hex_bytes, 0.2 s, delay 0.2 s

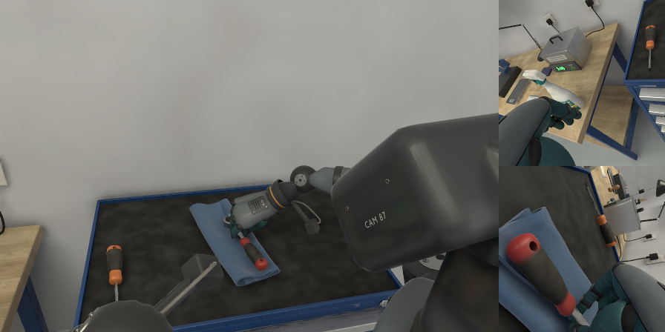R 4 614 727, -25 89 39, -89 -5 -46, 2, tips 15 35 124, 16 59 125, 7 45 63, -10 43 56, -22 42 51. L -146 407 205, 0 100 0, 85 0 -53, 96, tips 15 12 123, 21 -106 124, 4 -106 125, -13 -107 122, -28 -104 102. Camera 1601, 2 50 87, 100 -4 0

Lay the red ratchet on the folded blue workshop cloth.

800800800800800800C977EB6658597D99988628008028498017EA8498067F0838800800800800800800000800800800800800800800800800800800800800800800
